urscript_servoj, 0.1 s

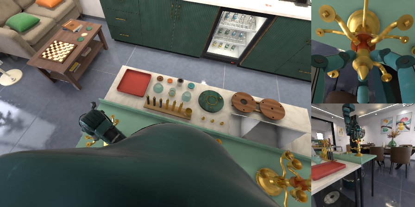R joints -68 5 121 9 -87 169, 197 345 1037, -1 0 -100, -15 -99 0, 26, tips 0 -22 152, 19 11 152, -18 10 152. Torso joints 844. Base. Camera 91 19 1719, 44 13 -89, 28 -96 0
servoj([-1.1933, 0.0819, 2.1200, 0.1536, -1.5161, 2.9583])
rq_move(210)
set_thumb([0.000, -0.022, 0.152])
set_index([0.019, 0.011, 0.152])
set_middle([-0.018, 0.010, 0.152])
set_torso([0.844])
set_base([0.000, 0.000, 0.0000])

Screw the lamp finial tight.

servoj([-1.1932, 0.0830, 2.1222, 0.1552, -1.5194, 2.9543])
rq_move(234)
set_thumb([0.000, -0.018, 0.151])
set_index([0.013, 0.008, 0.150])
set_middle([-0.012, 0.007, 0.150])
set_base([0.000, 0.000, 0.0003])
